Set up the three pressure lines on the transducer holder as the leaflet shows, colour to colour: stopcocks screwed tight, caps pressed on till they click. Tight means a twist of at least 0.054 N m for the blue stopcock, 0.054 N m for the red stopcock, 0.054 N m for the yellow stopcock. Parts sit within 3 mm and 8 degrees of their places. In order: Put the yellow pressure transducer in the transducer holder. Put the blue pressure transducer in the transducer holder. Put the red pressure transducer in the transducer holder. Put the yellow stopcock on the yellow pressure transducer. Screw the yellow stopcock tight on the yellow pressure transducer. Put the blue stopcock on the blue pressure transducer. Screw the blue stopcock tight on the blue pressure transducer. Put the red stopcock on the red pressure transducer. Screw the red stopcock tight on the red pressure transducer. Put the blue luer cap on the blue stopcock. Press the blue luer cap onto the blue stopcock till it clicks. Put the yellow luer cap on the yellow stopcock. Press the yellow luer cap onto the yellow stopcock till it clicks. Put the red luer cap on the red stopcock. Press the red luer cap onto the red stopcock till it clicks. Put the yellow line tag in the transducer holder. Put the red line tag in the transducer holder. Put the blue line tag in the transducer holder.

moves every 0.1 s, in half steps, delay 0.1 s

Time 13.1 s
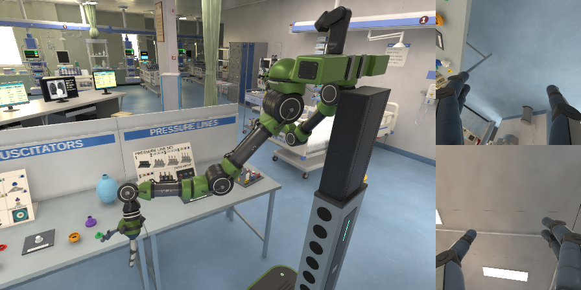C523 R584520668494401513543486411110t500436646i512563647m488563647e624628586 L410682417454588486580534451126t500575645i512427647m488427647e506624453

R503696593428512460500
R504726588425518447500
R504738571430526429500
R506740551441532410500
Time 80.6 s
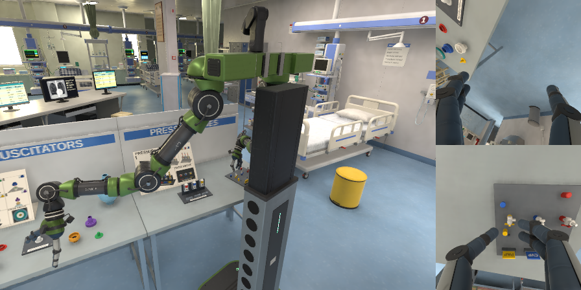C523 R539717645499600499565501576031t500475645i512524647m488524647e566641575 L340682414455588483583534455126t500575645i512427647m488427647e434624456

R506518502
hold
hold
R503502499
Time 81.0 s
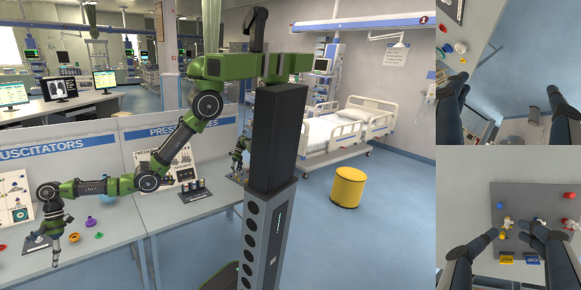C523 R540720645500600500565500576031t500475645i512524647m488524647e566640577 L340682414455588483583534455126t500575645i512427647m488427647e434624456

hold
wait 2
R500510500500498500500
R499520502500496500500
R497532501
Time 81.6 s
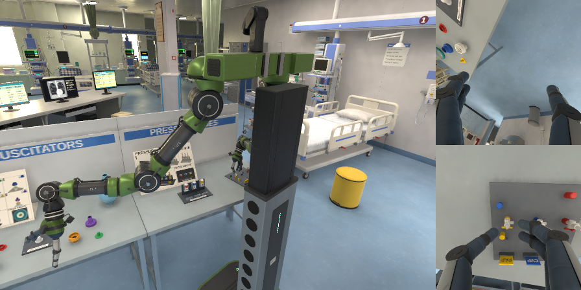C523 R540721645500600500565500576031t500475645i512524647m488524647e566640577 L340682414455588483583534455126t500575645i512427647m488427647e434624456

R497538501500496500500i500499500
R500538500502496501500t500504499i500496499m500497499
R500534500t500503500i500496500m500497500
R501526498t500504500i500495500m500496500
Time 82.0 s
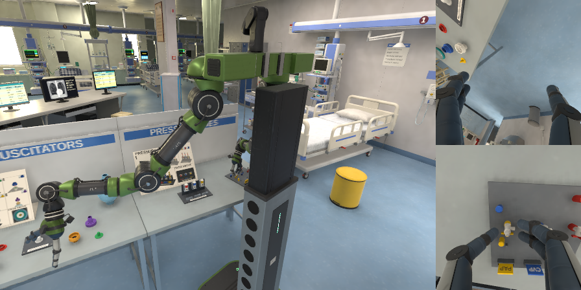C523 R539726645500600500563500578028t500477645i512522647m488523646e565639580 L340682414455588483583534455126t500575645i512427647m488427647e434624456

R501518498t500504500i500495500m500496500
Rt500504500i500495500m500496500
Rt500504500i500495500m500496500
Rt500504500i500495500m500496500
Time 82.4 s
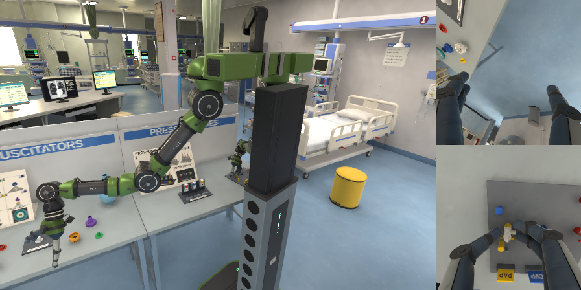C523 R539729645500600500563500578018t500481645i512516647m488518646e565639581 L340682414455588483583534455126t500575645i512427647m488427647e434624456

Rt500504500i500495500m500496500
Rt500504500i500495500m500496500
Rt500499500i500495500m500501500
Ri500495500
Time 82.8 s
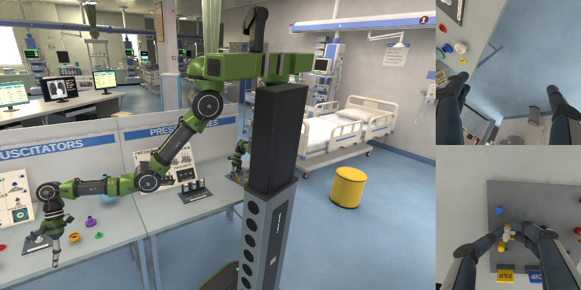C523 R539729645500600500563500578011t500485645i512511647m488516647e565639581 L340682414455588483583534455126t500575645i512427647m488427647e434624456

Ri500495500
Rt500503499i500499499m500497499
Rt500507498i500497498m500494498
Rt500508498i500497498
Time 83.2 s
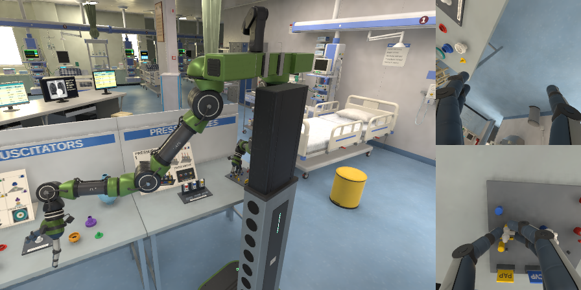C523 R539729645500600500563500578010t500484645i512507646m488516646e565639581 L340682414455588483583534455126t500575645i512427647m488427647e434624456

Rt500506498m500494498
Ri500497498
Ri500496498m500493498
R503496499t500505498
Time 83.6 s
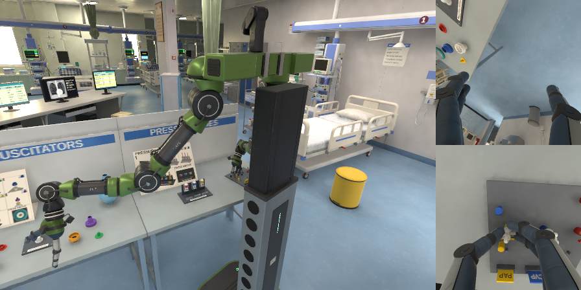C523 R539729645500600500563500578007t500486645i512506645m488516646e565639581 L340682414455588483583534455126t500575645i512427647m488427647e434624456

R503482499i500497499
R501464498504498502500t500506498
R491438490516488504500
R477420477531472509500m500492498
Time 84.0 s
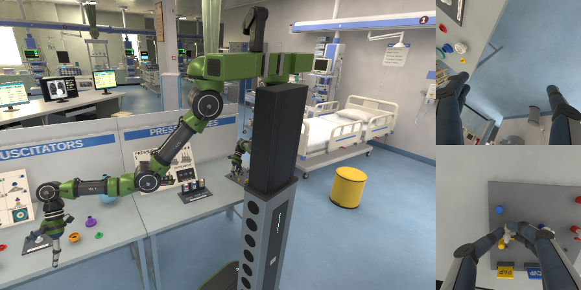C523 R539727645500600501562499578007t500486645i512505645m488516646e565639580 L340682414455588483583534455126t500575645i512427647m488427647e434624456

R459412459545446511500m500491497
R443414445554422510500t500507497i500497499
R432426436555400504500
R426438434552388496500m500491497
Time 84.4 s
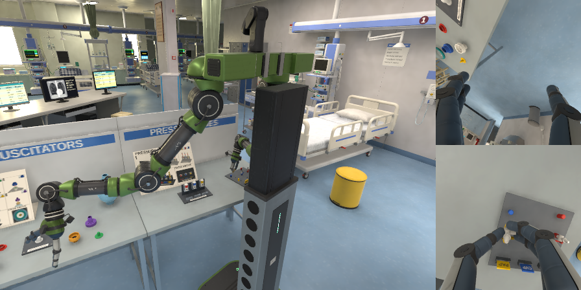C523 R533714640491597523539482590006t500487644i512505645m488516647e567644564 L340682414455588483583534455126t500575645i512427647m488427647e434624456

R425450436545380486500
R426456438539378480500
R427462441535378474500
R427466441534378471500
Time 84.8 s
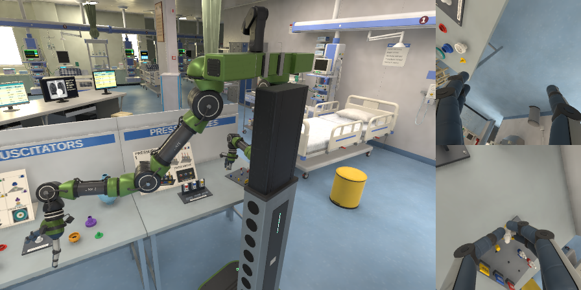C523 R521706631478591537479459589006t500487644i512505645m488516647e570645551 L340682414455588483583534455126t500575645i512427647m488427647e434624456

R429472442533380468500
R429476442534380467500
R429480442537382468500m500490496
R427480441543382470500
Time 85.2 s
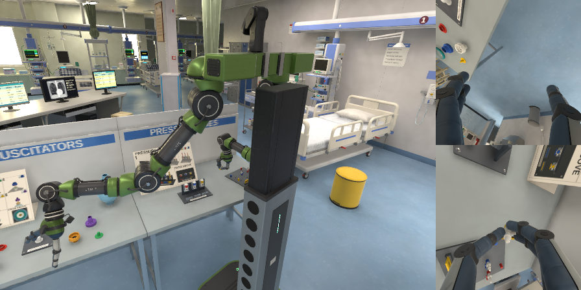C523 R509702622470588536425455549006t500487644i512505645m488516647e571645548 L340682414455588483583534455126t500575645i512427647m488427647e434624456

R423482437546382474500
R418484432544382473500
R411486429531384468500
R406490430514392456500
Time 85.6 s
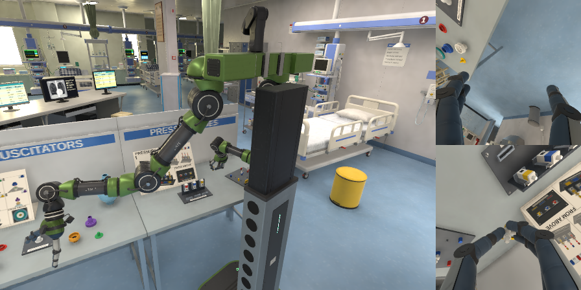C523 R496699613461585534408464485006t500487644i512505645m488515646e575645545 L340682414455588483583534455126t500575645i512427647m488427647e434624456

R411496438490412441500
R418500448473434432500
R432508456464458432500i500499500m500490496
R444512463465474439500
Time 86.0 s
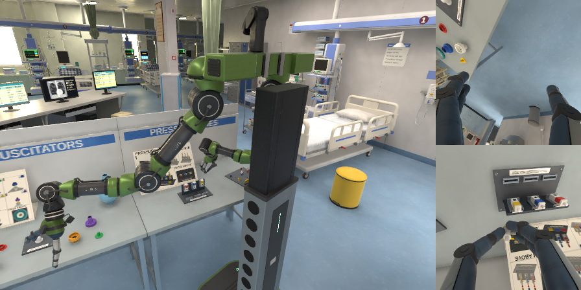C523 R483699603476596515418489444006t500487644i512505645m488515646e565645551 L340682414455588483583534455126t500575645i512427647m488427647e434624456

R464518472474486459500
R483520484485494474500
R495518491492498488500
R502512496
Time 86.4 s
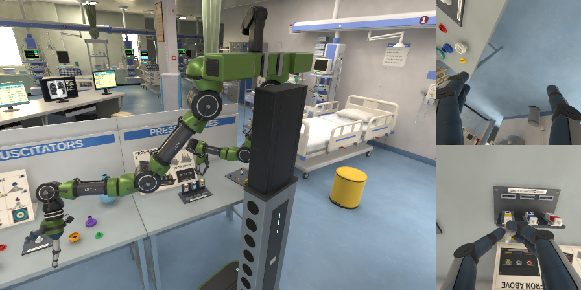C523 R477702598498600501421499438006t500487644i512505646m488515646e547641557 L340682414455588483583534455126t500575645i512427647m488427647e434624456

hold
hold
hold
hold
R503500499
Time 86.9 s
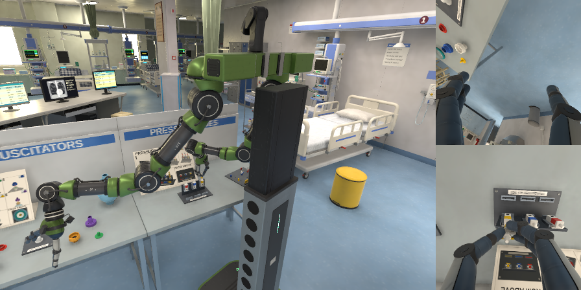C523 R477703598500600500421500438006t500487644i512505646m488515646e545641558 L340682414455588483583534455126t500575645i512427647m488427647e434624456

R503504497502500501500
R503508497
R503510499
R503510499502500501500
R503510499
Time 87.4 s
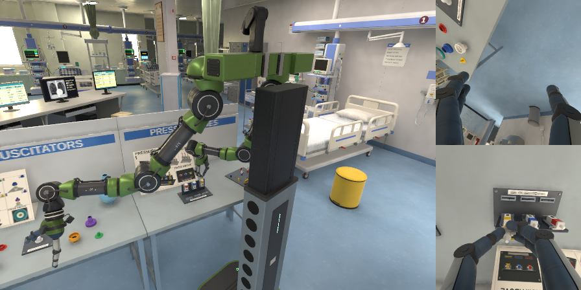C523 R477704598500600501421500438006t500487644i512505646m488515646e545641557 L340682414455588483583534455126t500575645i512427647m488427647e434624456

R503508499
R503508499
R502506501
R502506501
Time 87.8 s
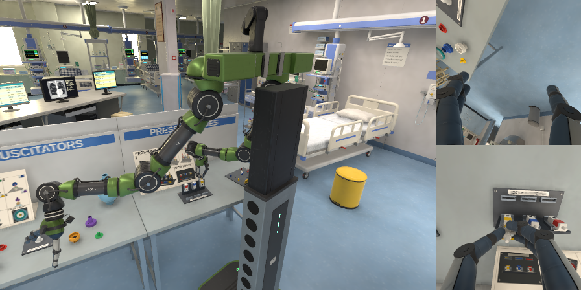C523 R477706598499600501422500438006t500487644i512505646m488515646e545641557 L340682414455588483583534455126t500575645i512427647m488427647e434624456

R502504501
hold
R503498499m500489496
hold
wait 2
